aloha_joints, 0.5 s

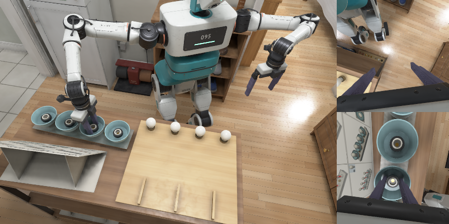R joints 63 111 -79 106 -85 73 118, 256 -583 71, 0 0 -100, -84 55 0, 45. L joints 99 65 -89 129 -81 94 -115, 344 250 163, 0 0 -100, 0 100 0, 128. Torso joints 308. Base. Camera 893 -443 935, -57 22 -79, 32 95 3
[1.727, 1.127, -1.560, 2.255, -1.422, 1.645, -2.007, 1.00, 1.092, 1.929, -1.387, 1.841, -1.480, 1.271, 2.063, 0.35, 0.308, 0.000, 0.000, 0.000]

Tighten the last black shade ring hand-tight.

[1.727, 1.128, -1.560, 2.256, -1.422, 1.645, -2.006, 1.00, 1.086, 1.934, -1.385, 1.848, -1.478, 1.266, 2.179, 0.27, 0.308, 0.000, 0.000, 0.001]
